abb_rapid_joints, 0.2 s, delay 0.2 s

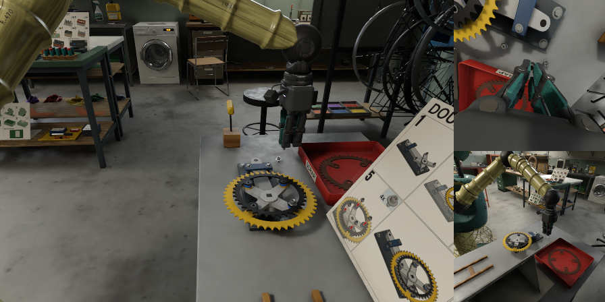R joints 130 -14 -53 95 50 -67 -11, 732 -494 975, 0 0 -100, 74 67 0, 8. Torso joints 507. Base. Camera 75 -714 1312, 74 47 -48, 53 -85 0
MoveAbsJ [130.4,-14.3,-52.8,95.0,49.8,-67.1,-11.1], vmax, fine, tool0;
g_MoveTo 8.2;
Set_torso [507.5];
Set_base [0.0,0.0,0.0];

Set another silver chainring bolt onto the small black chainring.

MoveAbsJ [139.5,-9.7,-45.0,98.9,38.6,-61.4,-52.6], vmax, fine, tool0;
g_MoveTo 7.3;
Set_base [-0.2,0.0,0.0];
